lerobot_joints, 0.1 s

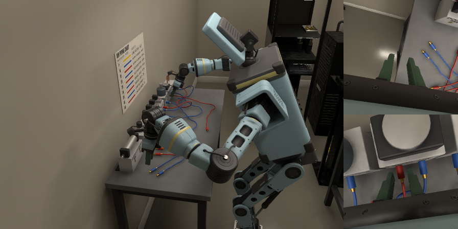R joints 90 64 -71 80 73 -59 16, 609 -486 53, 42 1 -91, 2 -100 0, 28. L joints 77 69 -35 105 77 -103 28, 486 446 187, 17 0 -99, 2 -100 0, 28. Torso joints 417. Base. Camera 148 1340 916, 22 -85 -48, -97 -23 -4
{"right_j1.pos": 89.6, "right_j2.pos": 63.8, "right_j3.pos": -71.2, "right_j4.pos": 80.0, "right_j5.pos": 73.2, "right_j6.pos": -59.4, "right_j7.pos": 16.0, "right_grip.pos": 26, "left_j1.pos": 77.5, "left_j2.pos": 68.8, "left_j3.pos": -34.9, "left_j4.pos": 105.0, "left_j5.pos": 77.0, "left_j6.pos": -102.8, "left_j7.pos": 27.9, "left_grip.pos": 26, "t1.pos": 417.1, "forward.pos": 0.0, "left.pos": 0.0, "turn_left.pos": 0.0}

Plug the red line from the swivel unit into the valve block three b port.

{"right_j1.pos": 92.2, "right_j2.pos": 67.1, "right_j3.pos": -72.6, "right_j4.pos": 85.3, "right_j5.pos": 74.4, "right_j6.pos": -60.5, "right_j7.pos": 16.8, "right_grip.pos": 26, "left_j1.pos": 77.7, "left_j2.pos": 68.8, "left_j3.pos": -34.8, "left_j4.pos": 105.0, "left_j5.pos": 77.1, "left_j6.pos": -102.9, "left_j7.pos": 27.9, "left_grip.pos": 26, "t1.pos": 415.9, "forward.pos": 0.3, "left.pos": -0.1, "turn_left.pos": 0.0}
